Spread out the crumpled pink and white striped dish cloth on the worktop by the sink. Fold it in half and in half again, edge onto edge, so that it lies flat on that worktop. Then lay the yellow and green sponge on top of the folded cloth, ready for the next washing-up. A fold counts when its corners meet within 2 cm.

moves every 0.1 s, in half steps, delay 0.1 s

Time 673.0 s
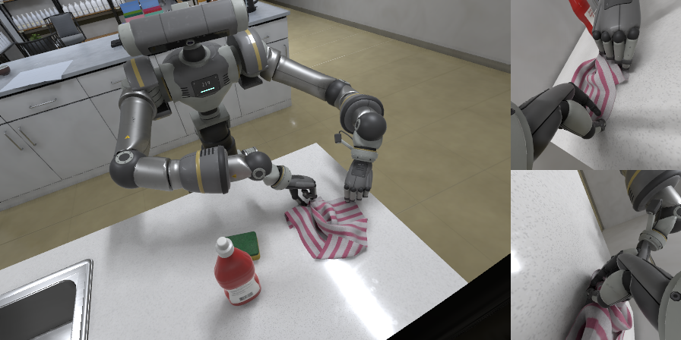C544 R514651365524591466589494546000t511531603i514549604m506538553r492535548l482534543e407601363 L543651367499600497544503590000t513471602i514452603m505464558r492466552l483467547e555623464

R500504500t502504499i500497499r499501499l500501500 L501504499t500498500m500500497r500500498l500500498
R500502500t502505499i500496499 L501502499t500498500i500502500r500500498
R499500501 L500500500t500497500i500502500m500500498r500500498l500500498
R500498503i500498500 L500498500t500497500m500499498l500499498
R500496500t501500500i500499500 L500496500t500497499i500502499r499499498
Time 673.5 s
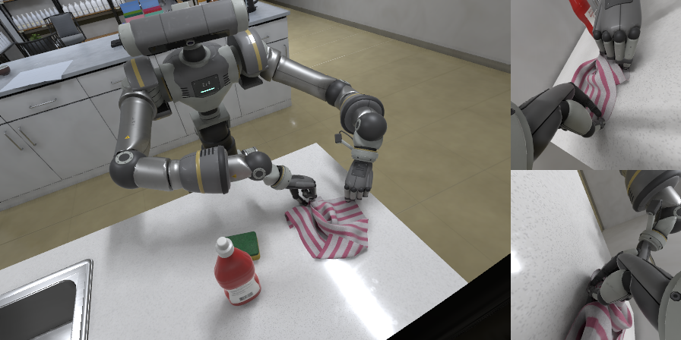C544 R514651365524591466589494546000t512535602i514546603m506538553r491536547l482535543e407601363 L543651367499600497544503590000t513468602i514454603m505464555r492466549l482467545e555623464

R500498500m500500501r500500501 Lt500496499i500503499
R499498501t500501500i500498500 L500498500m500499499l500499499
R497494506t500497502i500503502m499499510r500498508l501498507 L499492501r500499499
R492482512t500499502i500501502 L497480506
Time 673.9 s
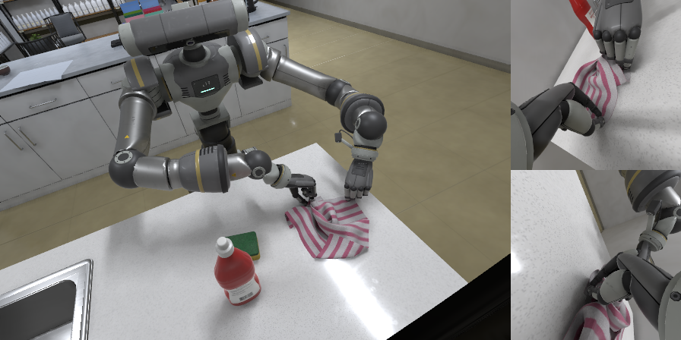C544 R514650366524591466589494546000t513535602i514546604m506538553r491536548l482535543e407600363 L543650367499600497544503590000t513467602i514454603m505462553r491466548l482466543e555623464

R486472517i500499501 L497466509r500499500l500499500e509480505
R485464522t500503501i500496500m500500502 L496458510r500499500
R488470519t500504500i500495499 L495464509
R493486510t500505500i501495499 L496484504
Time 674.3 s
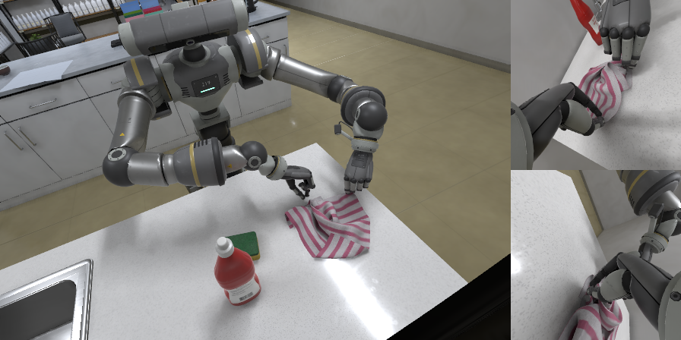C544 R511644369524591466589493546000t513534604i514546606m505537562r491534555l482533550e404597363 L542643368499600497544503590000t513467603i514454603m505462552r492465547l482465543e557619465

Rt501505498
Rt501505498i501494498m500500498r500500498l500500498
R500500500t501505498m500500497 L500500500
R499498501t500505498r500500497l500500498 L500498500
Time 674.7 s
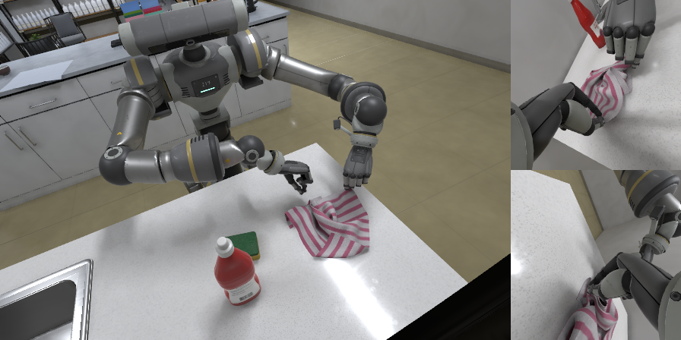C544 R511642370524591466589494546000t513536605i514545606m505536562r491534555l482533550e404596362 L542641369498600497544503590000t513467603i514454603m505462552r492464547l482465543e557619465

R499498501m500500497l500500498 L500496500i500503499
R497494503r500501498 L499494501
R496490507 L499488504
R495488509 L499486504
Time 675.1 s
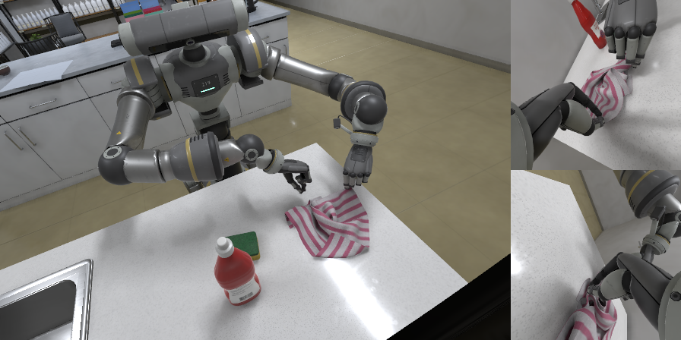C544 R510641371524591466589494546000t512535604i514544605m505537558r491534552l482533547e403596362 L542640369498600497544503590000t513467603i514454604m505462552r492464547l482465543e557618465

R496490507i501496499 L500488503
R497494503t501504499 L501494501
Rt501504498 L500498500
R500500500
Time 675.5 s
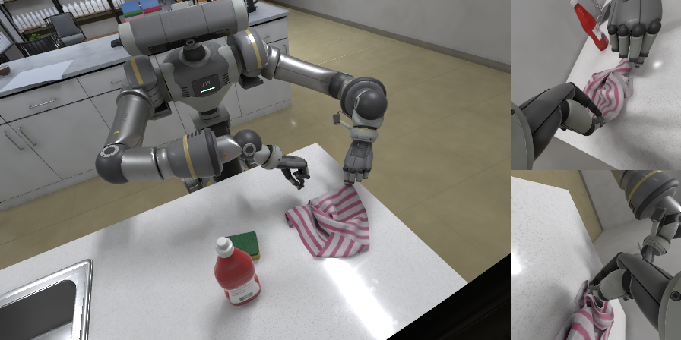C544 R509639372524591466589494546000t512536604i514545606m505537558r491535551l482533547e402595362 L542637370499600497544503590000t513467603i514455604m505462552r492464547l482465543e558617465

Rt500504498m500500499
hold
hold
hold
hold
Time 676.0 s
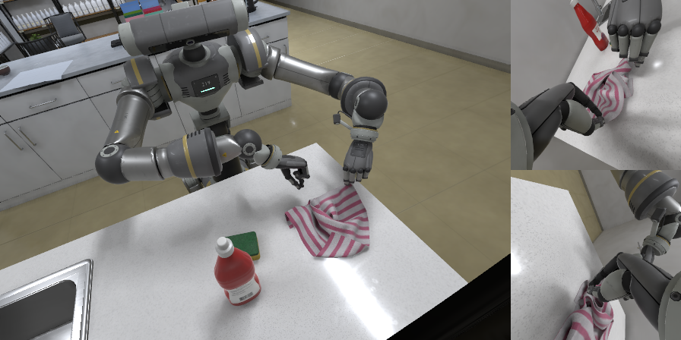C544 R509639372524591466589494546000t512535604i514544606m505537557r491535551l482533547e402594362 L542637370498600497544503590000t513467603i514455603m505462552r492464547l482465543e558617465

hold
hold
hold
hold
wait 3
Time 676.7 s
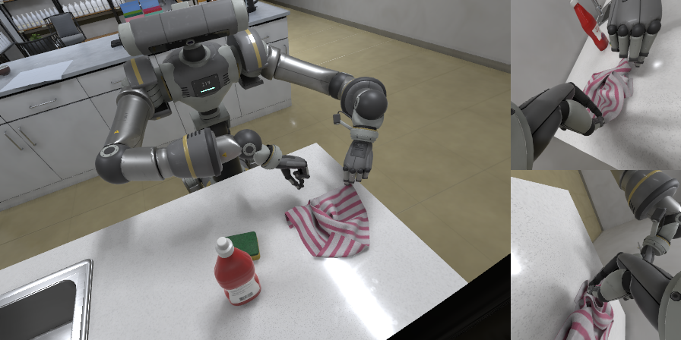C544 R509639372524591466589494546000t512535604i514544606m505537557r491535551l482533547e402594362 L542637370498600497544503590000t513466602i514455603m505462552r492464547l482465543e558617465

hold
hold
Lt499505502i499495502m500502510r500502508l501503507
Lt499501502i499498502
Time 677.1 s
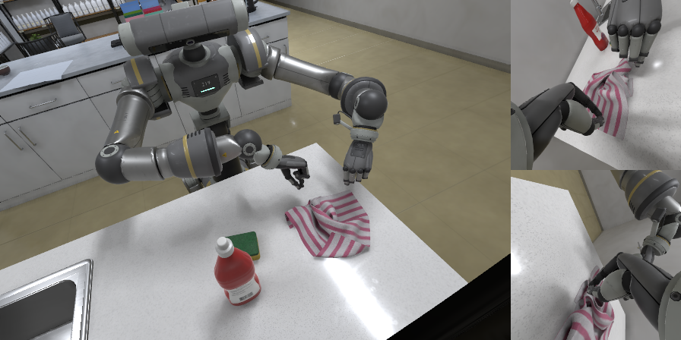C544 R509639372524591466589494546000t512535604i514544606m505537557r491535551l482533547e402594362 L542637370498600497544503590000t513466602i514455603m505462553r492464547l482465543e558617465

Lr500501507
Ri500497499 Lt500497501i500503501l500500502
Rt500504499 Lt500496500i500504500
R503504497499502501500i501497499 Lt501498500i501504499
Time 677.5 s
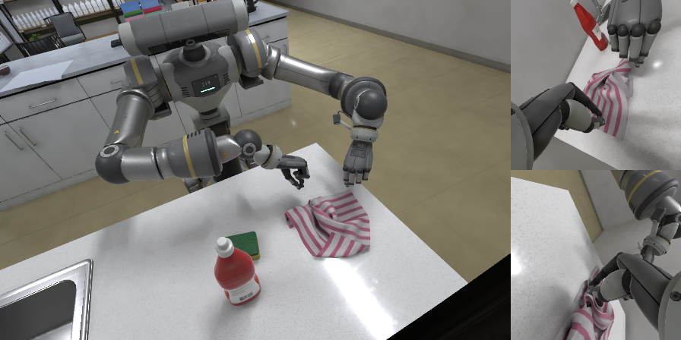C544 R509639372524591466589494546000t512535604i514544606m505537557r491535551l482533547e402594362 L542637370498600497544503590000t512466605i513453606m505464562r492466555l482468550e558617465

R508512494 Lt501494498i501507497m500500499r500500499l500500499
R507512496500502503500 Lt501490496i502510496m500500497r500500497l500500498
Lt501495499i501505499l501500498
Lm500500497r500500498l501500498
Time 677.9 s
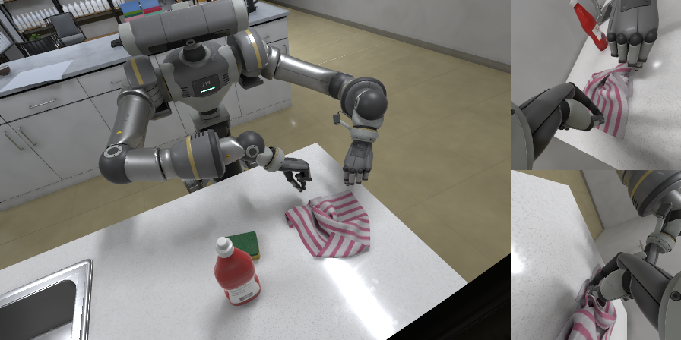C544 R510641371522591466589495545000t512535604i515544606m505537557r491535551l482533547e404595362 L542637370498600497544503590000t512464604i514456605m505464560r492466554l482468549e558617465

R501504499 L501504501t500497499i500504499r500500498
R511520491499504504500 L504514507499500501500t500505500i499495500m500500501r499500500
R519534485496508507500 L507524512496500502500t500518501i499482501m500500503r500500502l500500501
R522538479497508506500 L507522510496500502500t500524500i499476500m500500504r500501502
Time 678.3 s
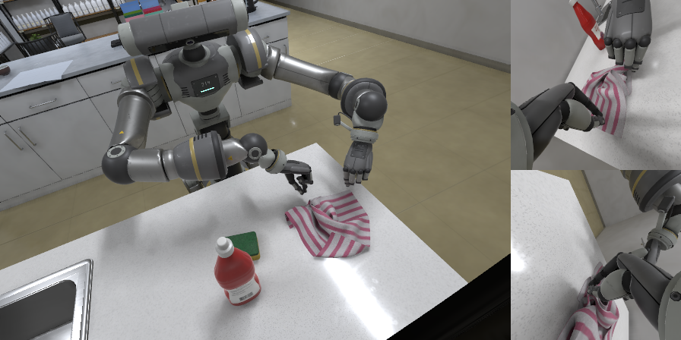C544 R511642370520591465590496543000t512535604i515544606m505537557r491535551l482533547e406596363 L542638370498600497544504590000t512466605i514456606m505464559r492466552l483468547e558618466

R518536478 L504514507m500500502r500500502
R509528484499502501500 Lr500500502l500500501
R503518494i500496498 Ll500500501
R495510506t501509496i501491496r500500499l500501499 Ll500500501
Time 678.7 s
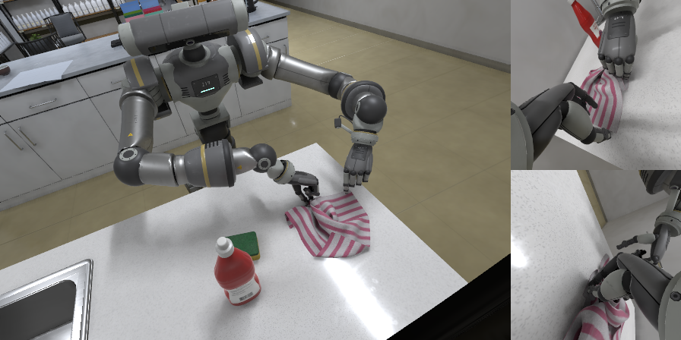C544 R515650366516591463592500540000t512535604i515544606m505537557r491535551l482533547e410599364 L543642372497600495544506589029t512489605i513432606m505464562r492467555l482468549e558619469

R488508516t501512495i501488495m500501498r500500498l501501498
R482508522m500500498
R480504525t502512496m500500498r500501498l500501498
R480498525m500500498r500501498
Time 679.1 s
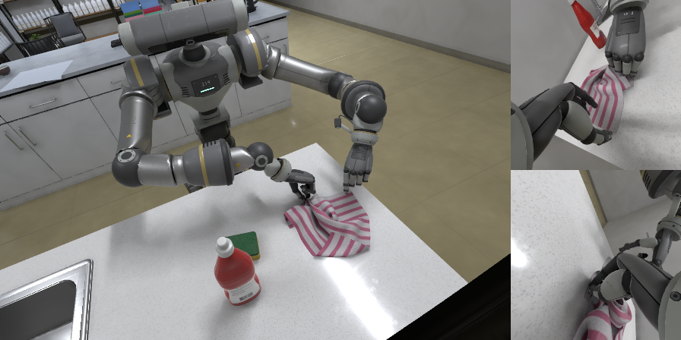C544 R512651369517591462592500540000t511536604i514543605m505537555r491535550l482534545e409600364 L543642372497600495544506589030t512490605i513432606m505464562r492466556l482468550e558619469

R485490519503502500500t502511497i502489496l500500499
R493480507506510500500t502500499i501499499m500500502r500499501l500499501
R499476499513518501500t501484501i499515501m500499506r500498505l501498504e499486499
R501482496518524501500t501475500i499524500m500500505r500499504l500499503
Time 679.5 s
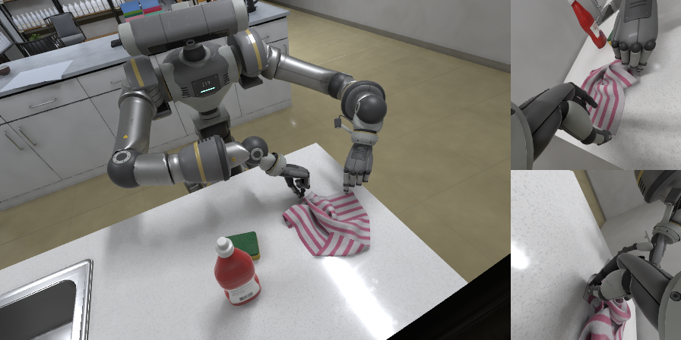C544 R510648373515592465594499535000t512535604i514544605m505537555r492535549l482534544e406600363 L543641372497600495544506589030t512490605i513432606m505464562r492466556l482468550e558619469

R503488494521526498500i498522500m500500503l501498503
R503492491521528498500m500500502r500500502l501499502
R501490490520530499500m500500503
R503490494521530501500i500501500r500500502l500500501
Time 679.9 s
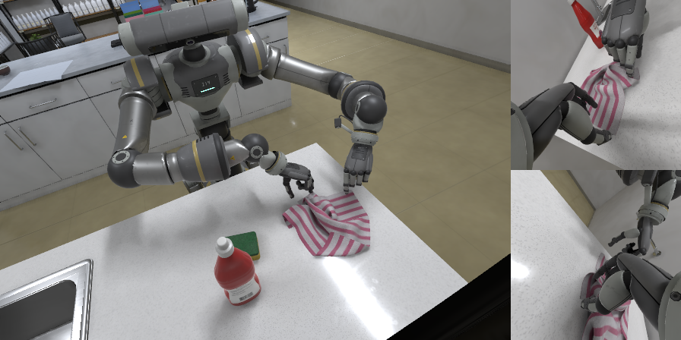C544 R510645371509597477599494514028t512512604i512567605m505536560r492534553l482532548e406600363 L543642372497600495544506589030t512490605i513432606m505464562r492466556l482468550e558619469

R503492494523528499500r500500502
R503490491521528498500
R501492490520528499500l500501501
R501492493517524499500
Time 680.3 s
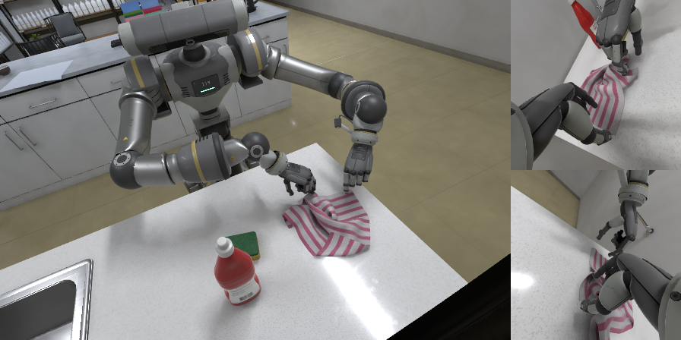C544 R510643370507599492599492491029t512511604i512568605m505537562r492534555l482532549e406602364 L543642372497600495544506589030t512490605i513432606m505464562r492466556l482468550e558619469

R501494496511518500500
R501496499506510500500
hold
hold
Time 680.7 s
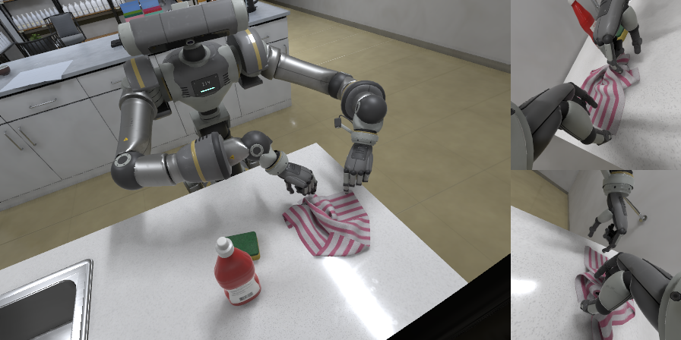C544 R511642370506600499598493479029t512511604i513568605m505537562r492534555l482533550e407602364 L543641372497600495544506589030t512490605i513432606m505464562r492466556l482468550e558619469

R494502500500490500500t500501500i500499500e491494497 L501504499
R487504499500480500500e484494496 L503506500500502500500
R481504496500472500500t501506500i501494500r500500499l500500499e479498496 L503508500500504500500
R481506496500466500500t500501500i500499500r500500501l501500500e479502496 L503510500499504501500
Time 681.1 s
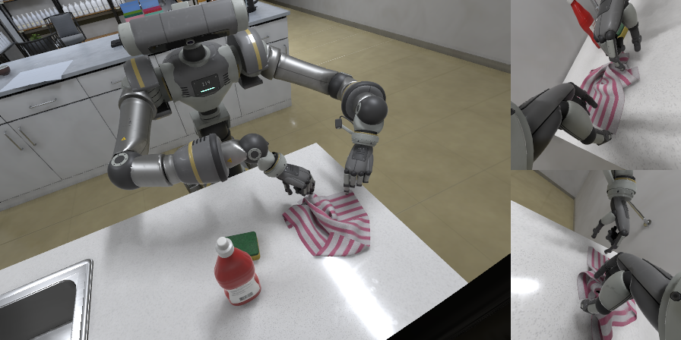C544 R509643370506600499599494489028t512511604i513567605m505537562r492534555l482533550e405602363 L543642372497600495545506589030t512490605i513432606m505464562r492466556l482468550e558619469

R484510496500468497500t500502500i500498500r500500501e483506498 L503514500
R489516498501476499500r500500501l500500501 L503516500500502500500
R503524500500486500500 L500520500
R516528501r500500499 L500524500
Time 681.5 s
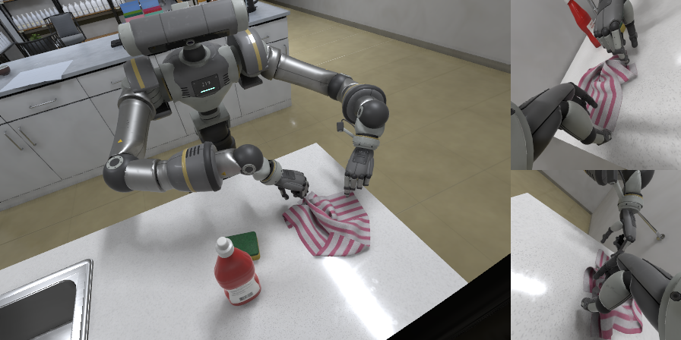C544 R506646369507600501599493510024t513514604i513564605m505537562r492534556l482533550e402603363 L544645372497600495547506588030t512490605i513432606m505464562r492466556l482468550e558620469

R524522501 L500524500
R525514499 L500518500
R517512502 L500514500
R507512501 L500514500
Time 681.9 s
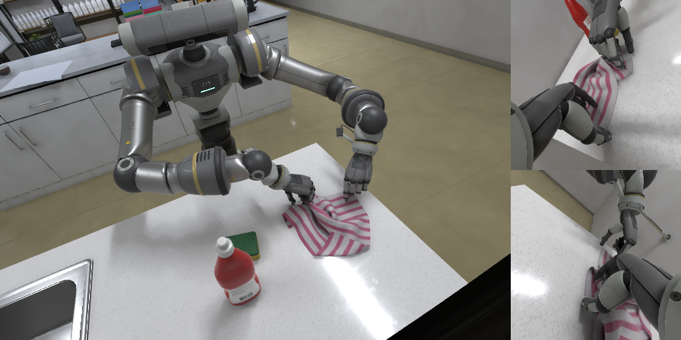C544 R511650369507600501599493511024t513514604i513564605m505537562r492534555l482533550e406606364 L544650372497600495547506588030t512490605i513432606m505464562r492466556l482468550e557622470

R501508499
hold
L500510500t501500500
hold
Rt500501500i500498500 Lt501498500i500501500
R500508500t500504500i500496500 Lt501495500i500505499
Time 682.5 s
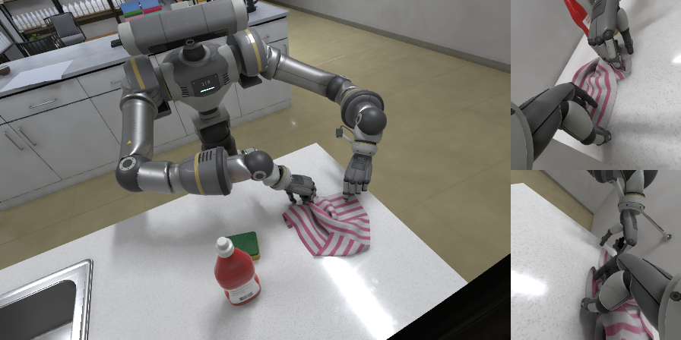C544 R511650369507600501599493511024t513514604i513564605m505537562r492534555l482533550e407606365 L544650372497600495547506588030t512490604i513432606m505464562r492466556l482468550e557622470

Ri500495499l500500499 Li500504499
Rt501510499i501491498m500500498r500500498l500500498 Lt501490499i500508499m500500498r500500498l500499499
Rt501514498i501489498m500500497l501500498 Lt502485499i501510499m500500497l501500498
R501508499r500500497l501500498 Li501510499r500500497l501500498
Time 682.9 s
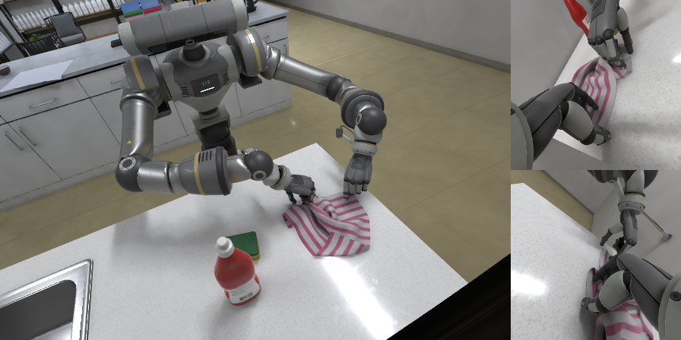C544 R511650369507600500599493511018t513516604i513557604m505537561r492534554l482533549e407606365 L544650372497600495547506588024t512488604i513439605m505464561r492466555l482467549e557622470

Rt500507499i500497500m500500497l501501498 Lt501490499i500504499m500500497l501500498
Rt500507499i500495499r500500498 Lt501489498i501506499m500500497r500500498l500500498
Rt500503500i500498500m500500497r500500498l500500498 Lt501490498i501506499r500500498l500500498
Rt500501500i500500501r500500498l500500498 Lm500500497r500500498l500500498
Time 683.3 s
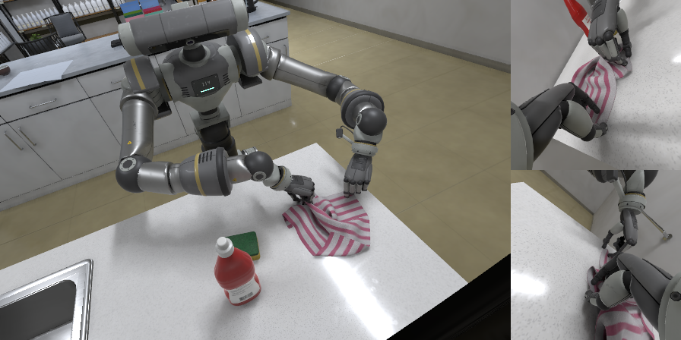C544 R511651369507600500599493511003t513527602i514549603m505537557r492534552l483534547e407606365 L544651372497600495547506588007t513475603i514447603m505464557r492467552l483467546e557622470

Rt499491502i499510502m500500505r500500504l500499504 Lt499507502i498493502m500500502r500500502l500500502
Rt499489503r500501504 Lt499511503i498491502
Rt499497502i499502501m500500505r500500504 Lt499505503i499497502m500499506r500500504l500500504
Rt500501500i500495499l500500501 Lt500502501i500501500
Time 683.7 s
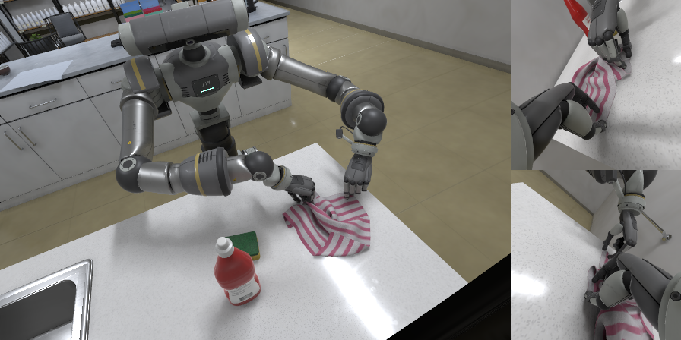C544 R511651369508600500599492511010t513525604i513557605m505536561r492534554l482533550e407606365 L544651372497600494547506588008t513474603i513443605m506464558r492467553l482467548e557622470

Rt500506499i501489498m500500498r500500499l500500498 Lt500496499i501508498m500500502r500499500l500500501
Rt501510497i502488496m500500497r500500497 Lt501490497i502512496m500500497r500500498l500500498
Ri501491498l501500498 Li501511497m500500497l501500498
Rt500507498m500500497r500500498l501500498 Lm500500497r500500498l501500498
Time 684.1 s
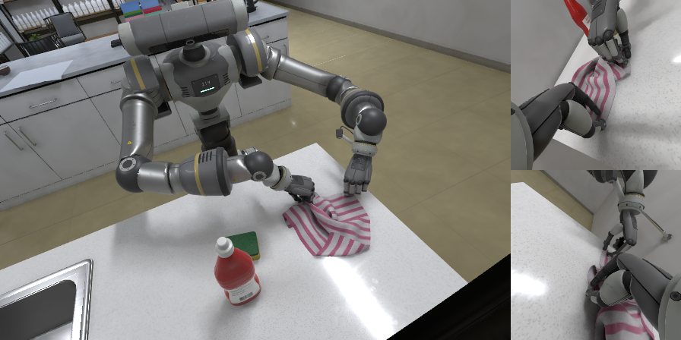C544 R511651369507600501599493511000t514531602i514545602m505536559r492534553l482533548e407606365 L544651372497600495547506588000t513469602i514453603m506463559r492466554l482467548e557622470

Rr500500498 Li500502500m500500497r500500498l501499498
Rt500504499i500497499m500500497r500500498l500500498 Lt500497500i500502500r500500498l500500498
Rr500500498l500500498 Lm500500497r500500498l500500498
Ri501497499m500500497r500500498 Lt500496499i501503499r500500498l500500498
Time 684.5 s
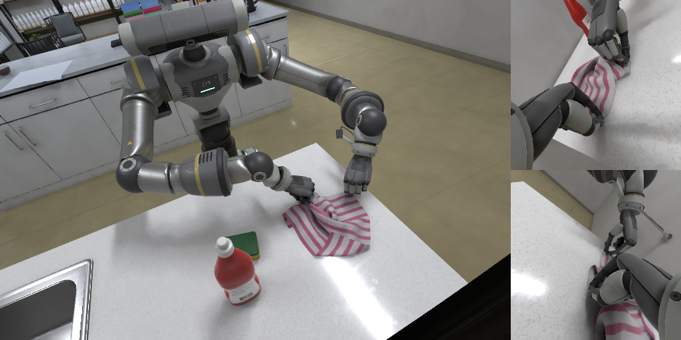C544 R511651369507600500599493511000t513535601i514543603m505536556r492534551l483533546e407606365 L544651372497600494547506588000t514465602i514456603m506463556r492467551l483467546e557622470

Rt501504499i501497499r500500498l500501498 Lt500496499i501504499m500500498r500500498
Lt500496499m500499498r500499498
Ri500496499m500501498r500501498 Lt500496499l500499499
R500498500500500503500t500502500i500498500m500501500r500501500 L500498500501500499500t500499499i500501499
R500490500499500507500t500493501i499507501m500501503r500500503l500500501 L501488499506500497500t499509502i498491502m500501504r500500502l500500501
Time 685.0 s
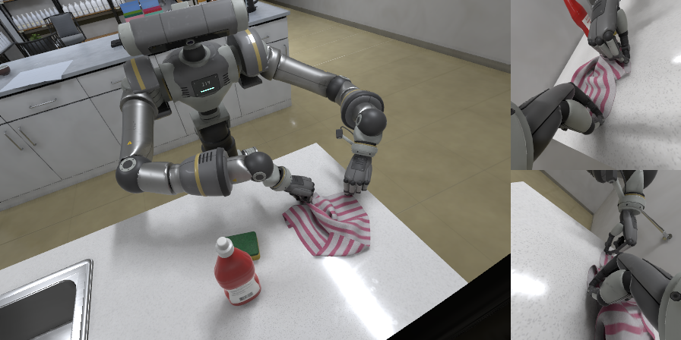C544 R511651369507600501599493511000t513534602i514543603m505537553r492534548l482534544e407606365 L544651372497600495547506588000t514464602i515456603m506462553r492466548l482466544e557622470

R503486500499500507500t499483502i498517502m500499508r499501505l500499505 L500484497506500497500t499521502i498479502m500502505r500501505l500501504
Rt499481502i498520502m500500505r499500505l500499504 L499490499t499524502i498477502m500501505
R500498500t500486501m500500502
Rm500500502r500499503l500500501 Li500493500m499499505r500500502l500500501
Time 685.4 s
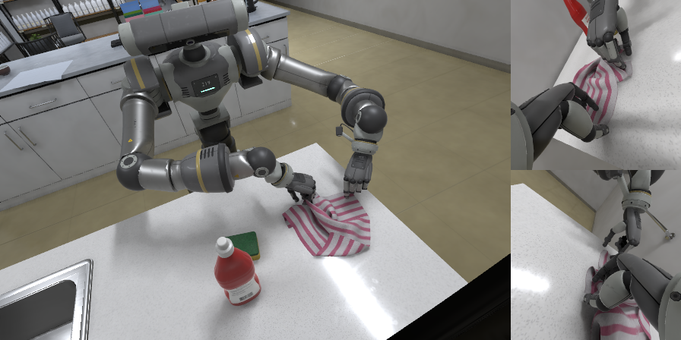C544 R511649369503600500599497511018t512518604i513561606m505537559r491534553l482533548e409604364 L544649372499600497547503588023t513485604i512435605m506464558r492467553l482467547e557621468

Rm500500503r500500502l500500502 Ll500500501
Lm500500503l500500501
Lr499499501l500500502
R504502501 L499502499
R510504504 L496506493
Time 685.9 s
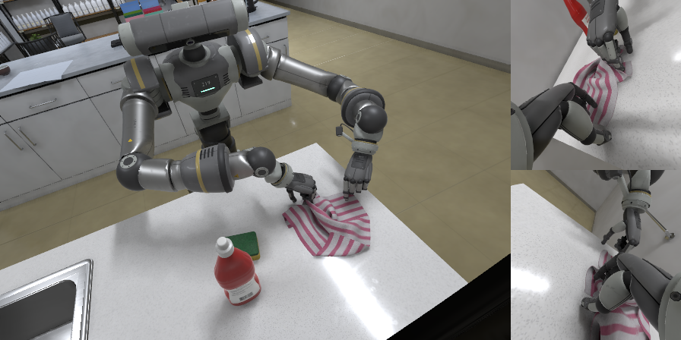C544 R511649369503600500599497511024t513514604i512565606m505537562r491534556l482533550e409604364 L544649372499600497547503588030t512490604i513431605m505464563r492467555l482467549e557621468

R511506505 L494510492
R506508503 L497510494
R501510501 L501510499
R500510500 L501510501
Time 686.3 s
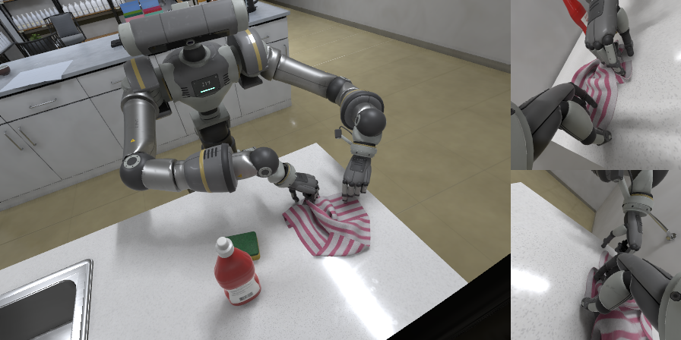C544 R513650370503600500599497511024t513514604i512565606m505537562r491534556l482533550e411605365 L543650371499600497547503588030t512490604i513431605m505464563r491466555l482467550e556622467

R500508500 L500508500
hold
hold
Rt500500501 Lt501499500
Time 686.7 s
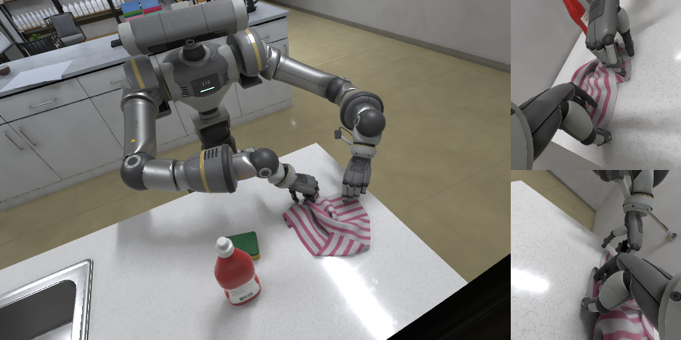C544 R513651370503600500599497511024t513514604i512565606m505537562r491534556l482533550e411605365 L543651371499600497547503588031t512491604i513431605m505464563r491466555l482467550e556622467

Rt500503501i500496500 L501508501t501496500i500503500
Rt500504500i501495499 Lt500498500i500502500
R500508500t500509499i501490499m500500498r500500498l501500498 Lt501493500i501506500m500500499r500500499l500500499
Rt501514497i502488497m500500497 Lt501488499i501511499m500500497r500500497l501500498
Ri501490498r500500497 L501508499t501486498i501512498
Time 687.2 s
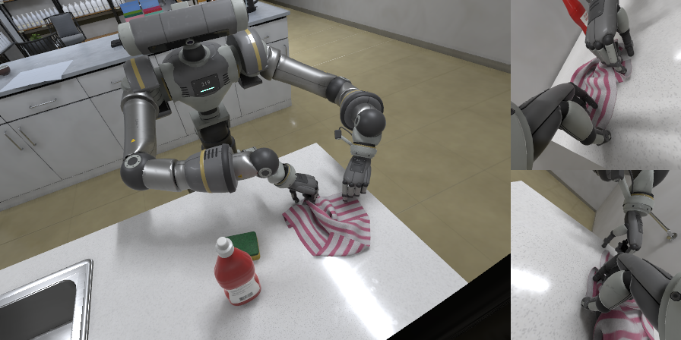C544 R513651370503600500599497511022t513515605i513560605m505537562r491534556l482533550e411605365 L543651371499600498547503588029t512490604i513433605m505464563r491466555l482467550e556622467

Rt500499501i499506501m500500502r500500501l500500501 Lt501485498i500510498m500500497l501500498
Lt500500501i499494501m500500502r500500502l500500502
Ri498508502m500500502 Lt500503502i499496502r500500503
Rt499493502l500500501 Lt500501501
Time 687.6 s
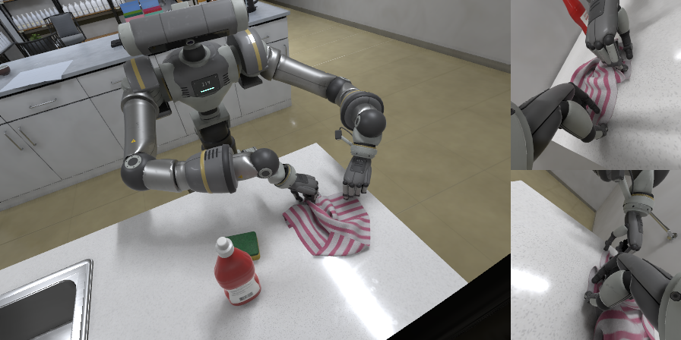C544 R513651370503600500599497511011t513524604i513557605m506537562r491534555l482533549e411605365 L543651371499600498547503588012t513479603i513445604m505464560r491466553l482467548e556622467

Rt499493501 Lt500499500i500505499
Lt500501501i500501500
Rt499499501i500497500 Lt500500501i500502500
Rt500503501i501493500 Lt500497500i500504500
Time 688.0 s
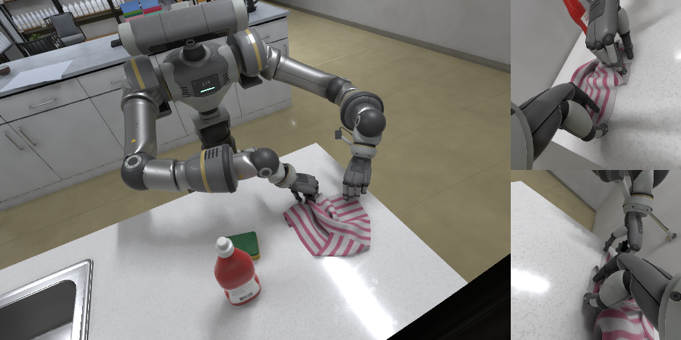C544 R513651370504600500599496511014t513522604i512560606m506537562r491534555l482533550e411605365 L543651371499600497547503588013t513479604i513443605m505464562r491466556l482467550e556622467

Rt500503500i501494499 Lt500496500
Rt501510497i502490497m500500498r500500498l500501498
Rt500502500i500499500m500500501r500500501l501500500 Lt501491498i501507498m500500498r500500498l500500498
Rr500500501 Lt501487497i501510497m500500497
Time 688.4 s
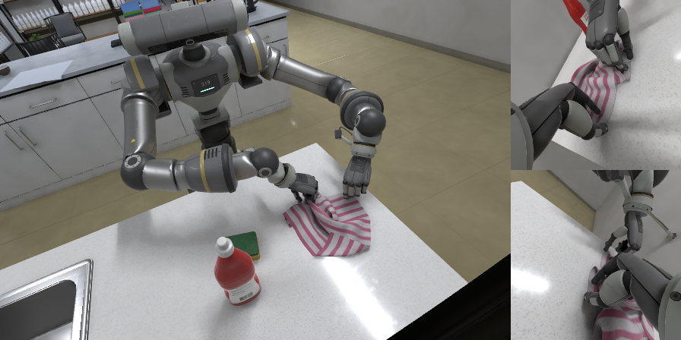C544 R513651370503600500599497511008t513524604i513552605m506537562r491534555l482533550e411605365 L543651371499600497547503588010t512478605i513447605m506464562r491466556l482467550e556622467

Rt499498501 Li501509497r500500497l501500498
Rt500504499i500495499m500500499r500500499 Lt501491498m500500497l501499498
Rt499498500i499500500m499500500r500499500 Li501503499r500500498
Rt499502500i500498500 Li501504499m500500497r500500498l500500498
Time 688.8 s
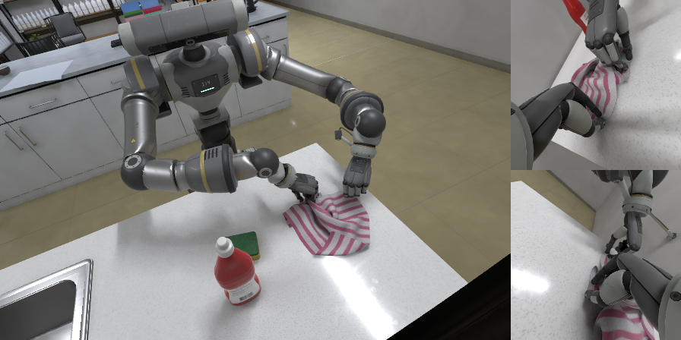C544 R513651370503600500599497511005t513527604i513552605m506537563r491534556l483533550e411605365 L543651371499600497547503588000t513468603i514455603m506464559r492466553l482467548e556622467

Rt499503501i500497501 Lt501494498r500500498l500500498
Lm500500497r500500498
Rt500505500i501495500r500501500 Li500505498r500500498l500500498
Rt499507499i501493499 Lm500500498r500499498
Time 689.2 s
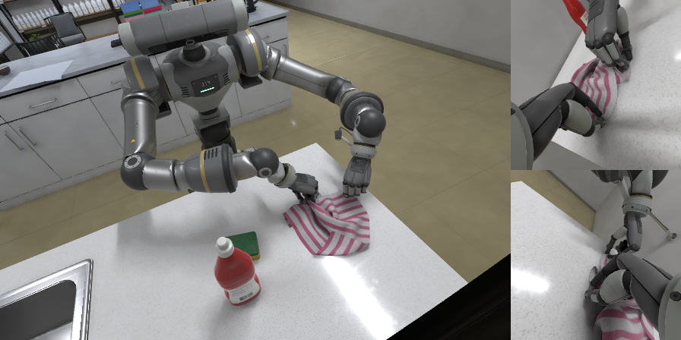C544 R513651370504600500599496511002t513528605i513549606m505537563r492533556l483533550e411605365 L543651371499600497547503588000t513468603i514455603m506464556r492466550l482466545e556622467

Rt500508499i501494499 Lm500499498r500499498l500499498
Ri501495499 Lt501494498
Rt500508499i501494498 Lr500499499
Rt500509499 Lr500499499
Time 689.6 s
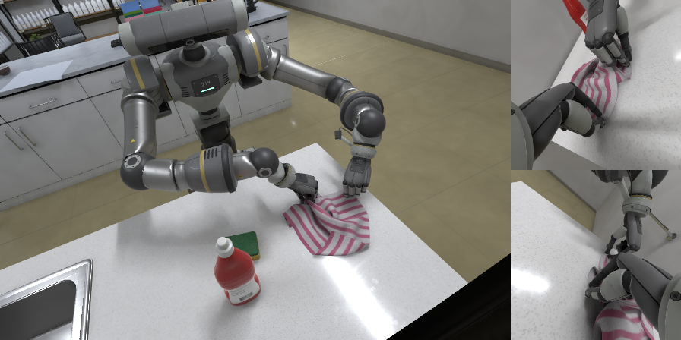C544 R513650370503600500599497511000t513531606i514544606m505537563r492534556l483533550e411605365 L543651371499600497547503588000t513468603i514455603m506463553r492465548l482465543e556622467

Rt500509499
Lr500499499
Rt500508498
hold
